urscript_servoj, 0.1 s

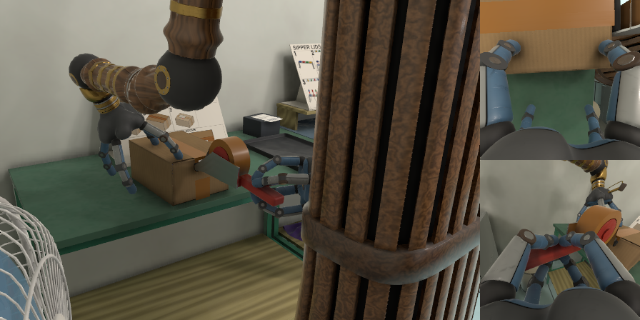R joints 1 -37 -4 77 118 -68 -22, 231 27 920, 54 84 3, 71 -43 -56, 18, tips 0 -17 175, 13 -2 174, -14 20 174, -26 5 176. L joints 15 5 -12 87 27 -94 40, 560 150 906, -3 -44 -90, -75 -59 31, 189, tips 0 104 179, 105 -1 179, 0 -105 179, -105 0 179. Torso joints 658. Base. Camera -438 622 1296, 73 -59 -33, -63 -78 1
servoj([0.0216, -0.6437, -0.0718, 1.3463, 2.0540, -1.1887, -0.3872]) # right
rq_move(232) # right
set_thumb([0.000, -0.017, 0.175]) # right
set_index([0.013, -0.002, 0.174]) # right
set_middle([-0.014, 0.020, 0.174]) # right
set_ring([-0.026, 0.005, 0.176]) # right
servoj([0.2612, 0.0806, -0.2119, 1.5116, 0.4690, -1.6399, 0.6899]) # left
rq_move(9) # left
set_thumb([0.000, 0.104, 0.179]) # left
set_index([0.105, -0.001, 0.179]) # left
set_middle([0.000, -0.105, 0.179]) # left
set_ring([-0.105, 0.000, 0.179]) # left
set_torso([0.658])
set_base([0.000, 0.000, 0.0000])

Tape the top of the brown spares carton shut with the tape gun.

servoj([0.0379, -0.6077, -0.0761, 1.2820, 2.0616, -1.2084, -0.4291]) # right
rq_move(252) # right
set_thumb([-0.004, 0.000, 0.164]) # right
set_index([-0.004, 0.016, 0.161]) # right
set_middle([0.016, -0.006, 0.157]) # right
set_ring([0.006, -0.016, 0.155]) # right
servoj([0.2535, 0.0749, -0.2219, 1.5143, 0.4327, -1.6298, 0.6833]) # left
rq_move(28) # left
set_thumb([0.000, 0.095, 0.182]) # left
set_index([0.096, -0.001, 0.182]) # left
set_middle([0.000, -0.104, 0.179]) # left
set_ring([-0.105, 0.000, 0.178]) # left
set_base([0.000, 0.000, 0.0002])
